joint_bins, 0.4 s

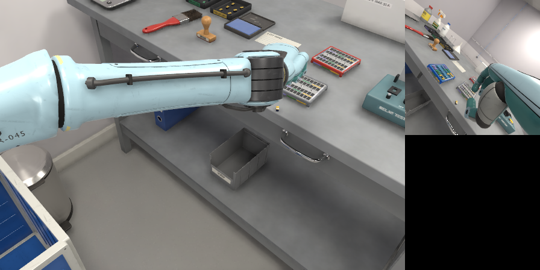R joints -74 -6 44 67 61 35 -82, 337 755 109, -7 41 -91, -38 83 40, 8, tips 21 37 128, 21 74 130, 7 52 88, -12 48 79, -26 47 71. Camera 669 186 594, -50 51 -70, 72 70 0

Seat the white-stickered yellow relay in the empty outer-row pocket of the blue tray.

126 138 138 112 132 125 93 19 128 128 128 128 128 128 128 128 128 128 128 128 128 128 128
